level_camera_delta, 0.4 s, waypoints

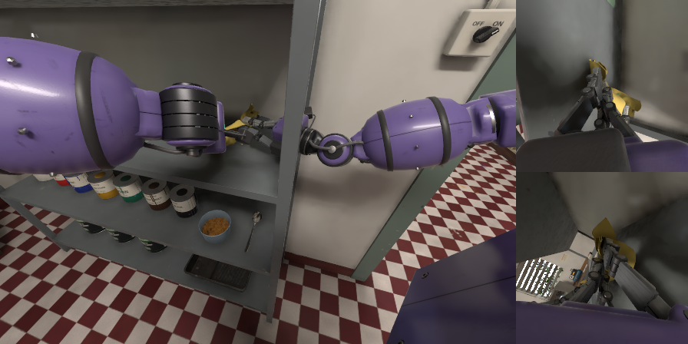R -27 229 508, -80 0 60, 17 96 23, 0. L -121 238 444, -13 54 83, -5 -84 54, 0. Camera 1230, 0 62 78, 100 0 0

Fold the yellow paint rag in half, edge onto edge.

R505505494496499498500 L503508493499500500500
